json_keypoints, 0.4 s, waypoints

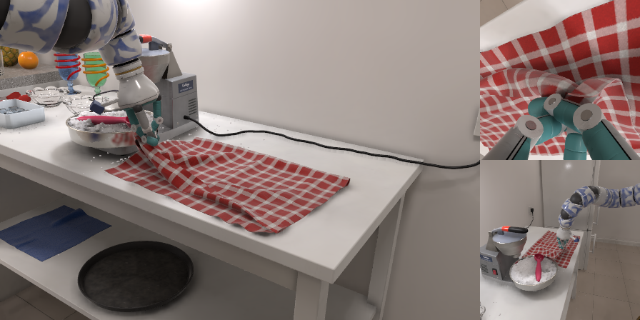R 537 -229 82, 17 -25 -95, 81 58 -1, 26, tips 0 16 137, -4 -22 134, 24 5 130. Camera -137 -893 406, 78 51 -36, 56 -83 3
{"arm": {"points": [516.5, -199.5, 196.3, 518.4, -242.7, 82.1, 555.7, -215.9, 81.8], "thumb": [0.0, 16.2, 137.1], "index": [-3.6, -21.5, 134.3], "middle": [24.4, 4.8, 129.8]}}

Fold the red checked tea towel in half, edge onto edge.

{"arm": {"points": [486.4, -177.6, 173.0, 486.3, -236.2, 63.0, 542.4, -199.3, 63.8], "thumb": [0.0, 28.1, 125.0], "index": [-30.6, -17.4, 113.0], "middle": [27.6, -16.3, 117.7]}}
